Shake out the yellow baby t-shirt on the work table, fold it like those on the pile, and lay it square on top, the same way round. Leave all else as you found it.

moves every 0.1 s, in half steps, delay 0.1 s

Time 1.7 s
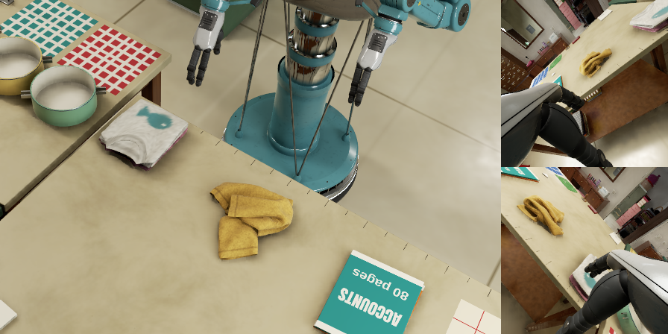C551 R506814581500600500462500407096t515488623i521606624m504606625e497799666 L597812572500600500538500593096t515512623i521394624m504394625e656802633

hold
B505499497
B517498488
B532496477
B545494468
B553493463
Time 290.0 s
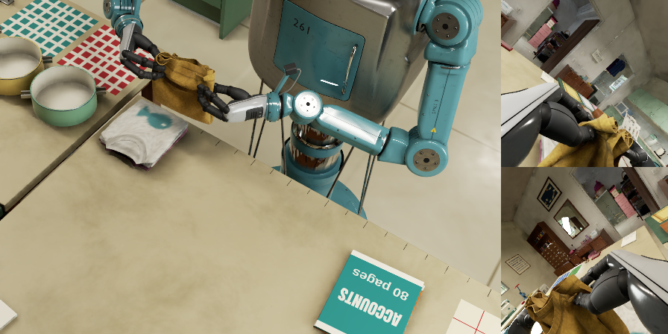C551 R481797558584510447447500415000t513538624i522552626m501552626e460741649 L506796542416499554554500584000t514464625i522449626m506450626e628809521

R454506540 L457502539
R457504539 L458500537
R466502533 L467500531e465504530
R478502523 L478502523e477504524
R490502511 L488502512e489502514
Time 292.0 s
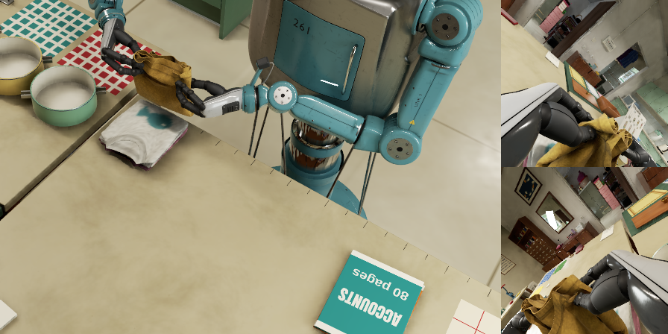C551 R469807569582513444443515419000t513538624i522552626m501552626e460740650 L493806553416500554553483583000t514464625i522449626m506450626e616811530

R497524492514506494500 L495526491516500490500t505465483
R494522490516504494500 L494522490517498488500
R493520488516504494500 L491520487517498488500
R490520484516506494500 L487520485516500490500e483488467
R487518480518506495500 L486520482516500490500e479484456
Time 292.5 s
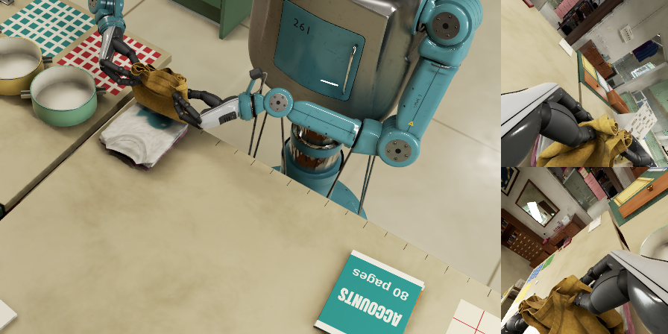C551 R467813566580516442440529425000t512538624i522552626m501552626e460742649 L492812550415500553550466580000t514464625i522449626m506450626e614810528

R485516480518506495500 L486520478516500490500e478482454
R488512483513504495500 L489514481513500491500e481484462
R493508488509504495500 L492510485508500493500e487486472
R497504492 Le493492483
R499502497502500501500
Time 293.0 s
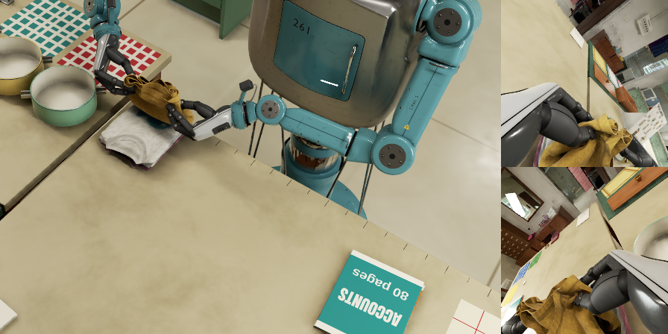C551 R464816562579519441439540431000t512538624i522552626m501552626e459743647 L489816546415500553547454575000t513464625i522449626m506450626e610806518

Ri497477489
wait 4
Rt507533484
hold
hold
R498498495504504502500 L498500495503500499500
R495498491508506502500 L495500491505500498500e493490483
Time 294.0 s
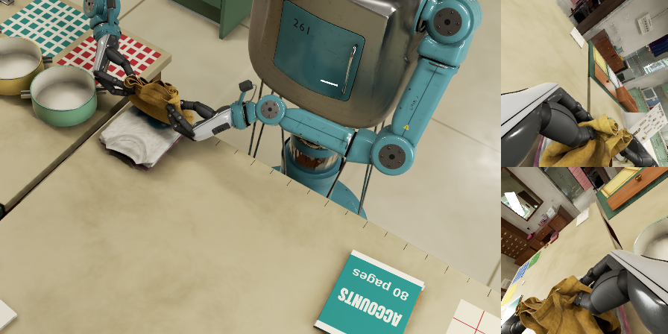C551 R464817562579520442439540431000t512538624i522551626m501552626e459743647 L489816546415500553547454575000t513464625i522449626m506450626e609806517

R494500490512510503500 L495502487506500496500e490486475
R492502489513510504500 L494502484506500496500e490484475
R493500488514512507500 L492504485506500496500e489486477
R493500488514512507500 L491506487506500496500e486486478
R493504488515512505500 L491508487507500495500e488486479
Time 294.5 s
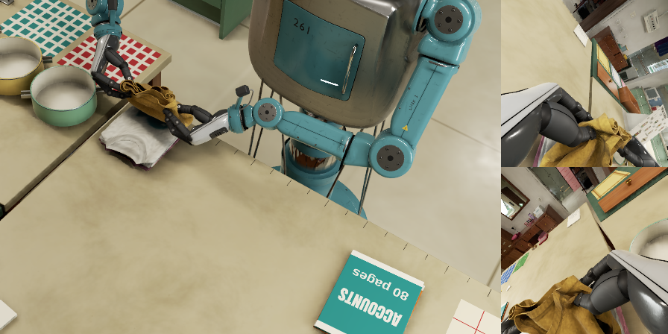C551 R463817559573529438432544441000t512538624i522552626m501552626e459741649 L487816542415499553546449573000t513463625i522450626m506450627e607803512

R490504488513512504500 L492508485507500495500e488484479
R490504488513512506500 L494510486504500495500e487484480
R493506488514512507500 L493510488504500495500e487484480
R494508488515512505500 L493510488507500495500e485480477
R494508488515512505500 L493510488507500495500e484476474
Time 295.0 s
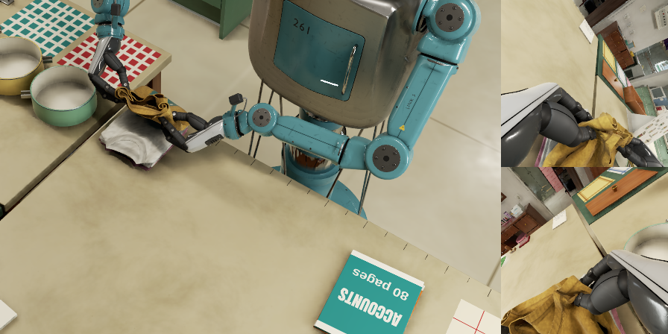C551 R460818555564541435424547454000t512538624i522552626m501552626e460740649 L485819539416500553544444570000t513463625i522450626m506450627e603799507

R494508490513512506500 L494510488506500496500e485478477
R495508491511510505500m504486493 L495510491506500496500e486482482
R495508491509508504500 L495512491e489484486
R496516494512510503500 L495514493504500495500e487484489
R493518492513510504500 L495516491507500495500e487486489
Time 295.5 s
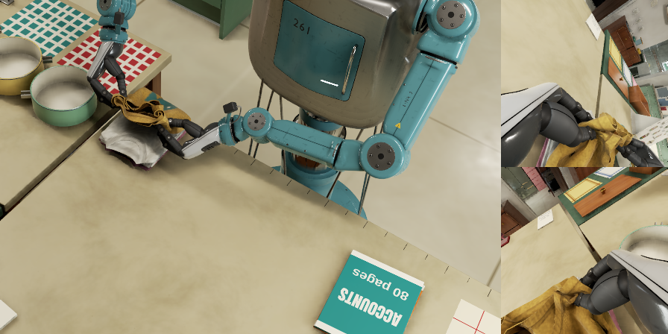C551 R459821553556550434418547467000t512538624i522551626m502553627e459740647 L484822536416500554542439567000t513463625i522450626m506449627e600794502

R495516493512508503500 L496516494e490490493
R496512494509506504500 L498512495504500497500
R497506496
L500502500
R499500502500502500500
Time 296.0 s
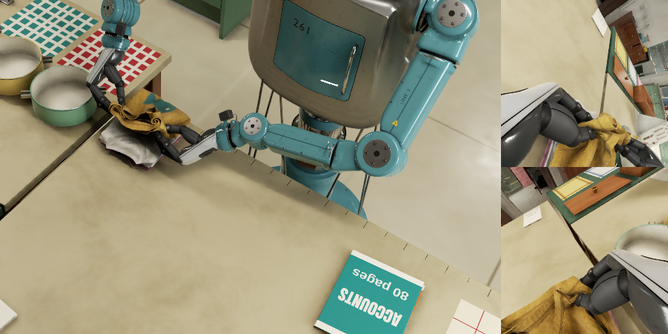C551 R457825551550558435415547476000t512538624i522551626m503553627e458743646 L483825535416500554541435564000t513463625i522450626m506449627e597792500

hold
hold
hold
hold
R496502498 L501504498
R495506497502502501500 L502508496503500499500
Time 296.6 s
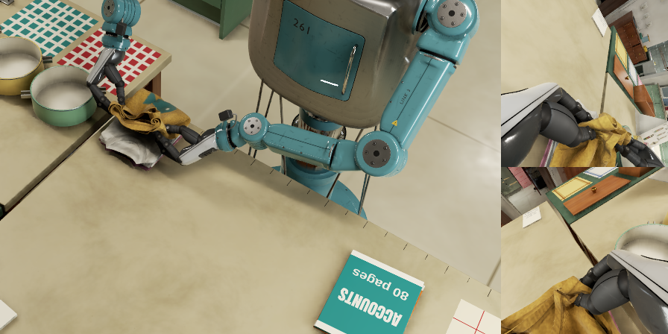C551 R457825551550557435415547477000t512538624i522551626m503553627e458743646 L483825535416500554541435564000t513463625i522450626m506449627e597792501

R493508497504502502500 L503512495
R493510497505504503500 L502514492504500497500e498496495
R494512495 L502514492e495492493
R492512494504504502500 L501512494504500497500e495492493
R492510498504504502500 L500510496e495494496
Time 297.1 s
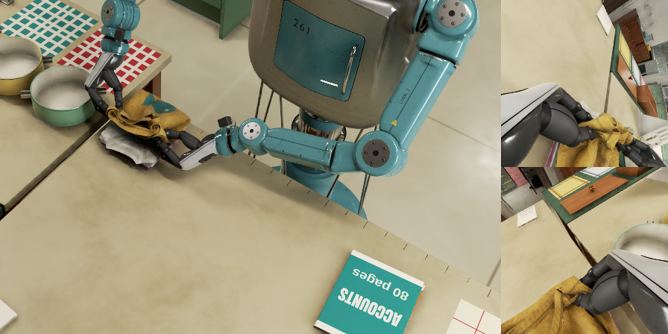C551 R456828550548560435414547480000t512538624i522551626m503553627e458746645 L483828533416500554540433562000t513463625i522450626m506449627e597792500

R494508499504502502500 L500506496e495494496
L502504496e499496497
Le501498498
hold
hold
R496500505t507531486i497479489m502486492 L504502497t506468486i496522490
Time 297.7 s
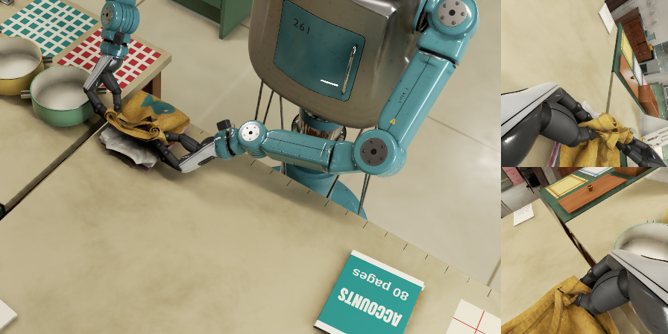C551 R455829549546561436413547482000t512538624i522551626m503553627e457747644 L483830533416500554539432562000t513463625i522450626m506449627e596791500

R493500505t506523491i498484493m502489494 L505502494t505475490i497517492m499510494
R491498505t505519494i498487495m502490495 L508502493t504480493i497513494m499509495
R489498504t505516496i500489496m502492496 L508502493t504483494i498511495m500507496
R488500506t505514496i502490496 L508500493t504486496i499511496m501507497
Rt504514496i500492497 L507500495t504487496i501510496m501506497
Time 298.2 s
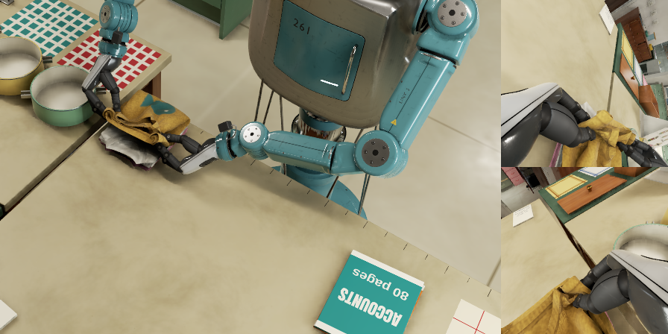C551 R454829550547561436414547482002t513535625i521551626m503552627e457747644 L483830532416500554539432562000t513464625i521449626m504449627e597791499

Rt503513496m501494497 Lt503489497i499509497
R496498505t502512497i499494498m501495498 Lt503489497m500505497
Li499506498
Rt502512497 Lt503489498
Rt502512497 Lt502490498m501504498
Li499506498
Ri499495498m500496498
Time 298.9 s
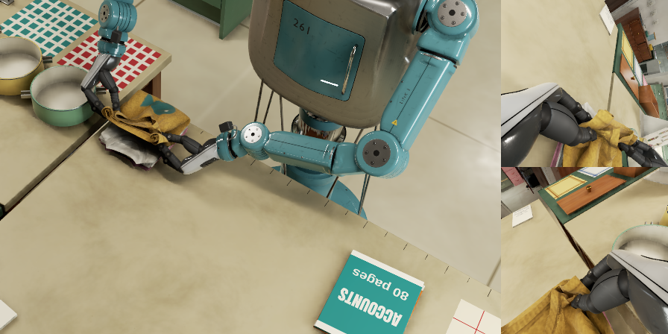C551 R454829550546561436413547482002t514534626i522551626m504550627e457746644 L484830532416500554539432562000t513465626i522449626m504450626e597791499

Rt502512497
R495500502t502510497i499497499m500498498 L506500496t502492497i499505498m500502498
R492496503503500504500t501503498i500505500m500506499 L508498493t502499498i500496500m500494499
R492494503504500506500t501495499i500513500m500513499 L510496489t502506499i500486501m500485500
R493492501504500506500t500491499i500514499m500517500 L512494488t502508499i500483501m500486499
R493492501504500506500t500491500i500513500m500512500 L512494490t501508500i499483500m500488500e506488483
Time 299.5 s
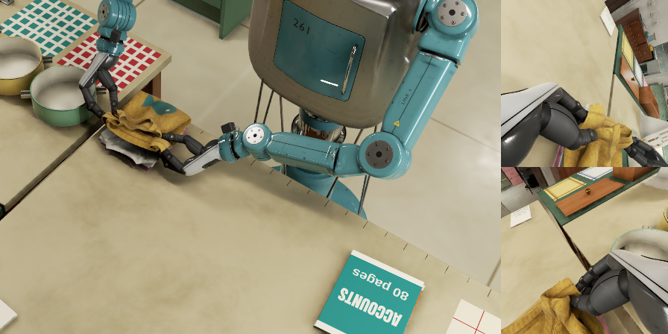C551 R452828551545564437412544483012t515533625i521559626m504559626e457746644 L485829531416500553539432562012t515468624i522442627m504440626e598790498

R490490502505500507500i500507500 L510496489i500493499e503486484
R492490503504500506500i500503500 L510498489i500498499m500497500e506490487
R492492503503500504500 L511498492i500501499e510494489
R492492503503500504500 L512496490
R489492504503500504500 L511496487
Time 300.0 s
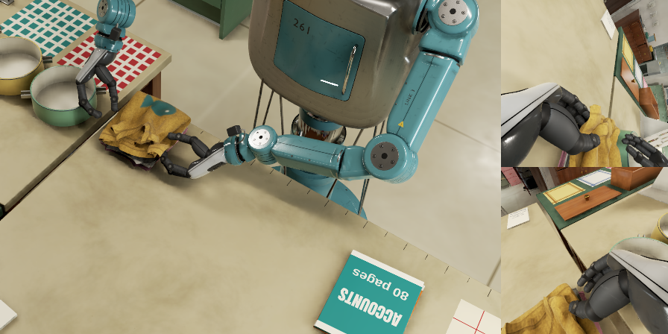C551 R450826551541568439410541484028t515526625i521568625m504568626e458744645 L488828528416500554539432562027t515474625i521432626m504432625e600788494

R491492505503500504500 L511498487
R490492502502500505500 L512498490
R491494500 L510498489e506490487
R493496501501500503500 L507498490e502488487
R495498502 Le499490493
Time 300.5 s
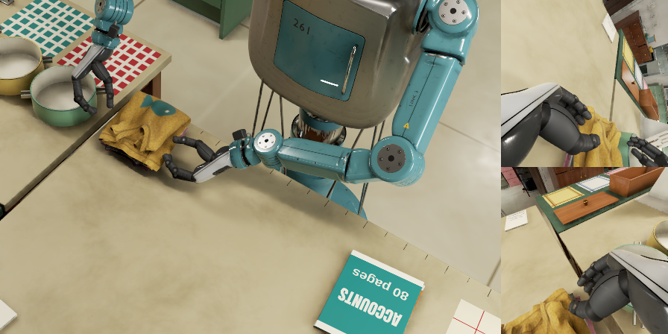C551 R447824552539570440409538485028t515526625i521568625m504568626e458743645 L491828525416500554539432562028t515475625i521432626m504432625e603786491

L501500498
hold
hold
hold
R499494502 L501496498493504501500
R496488503500498500500 L503490495485508504500
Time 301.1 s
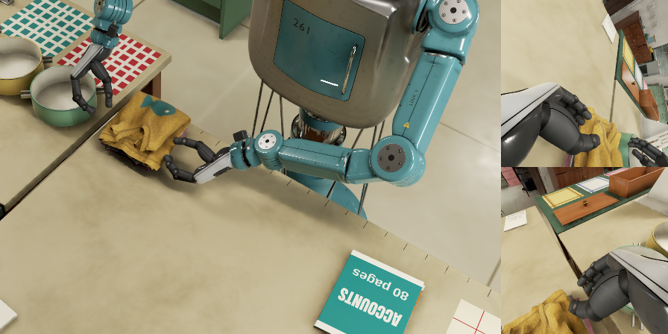C551 R447824552538571441408537485028t515526625i521568625m504568626e458743645 L491828524416500554539432562028t515475625i521432626m504432625e603785491

R495484506500494500500 L506482492475512506500
R494482508497494501500 L507478490471516506500
R493480510497494501500 L508478493469518505500
R495480511498494499500 L508478493470518508500
R496482509498494499500 L505480494470516508500
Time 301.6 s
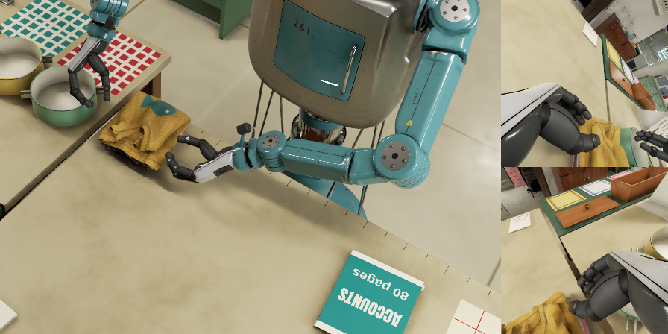C551 R446820554541570441409537481028t515526625i521568625m504568626e458739647 L493824523422509562549448570028t515475625i521432626m504432625e603779486

R497482507497494501500 L503480493468516507500
R497484507497494501500 L503482495468516507500
R498484508498494499500 L502484496468518507500
R501486507497494501500 L501486498471518506500
R501484507496494503500 L500488500471516506500
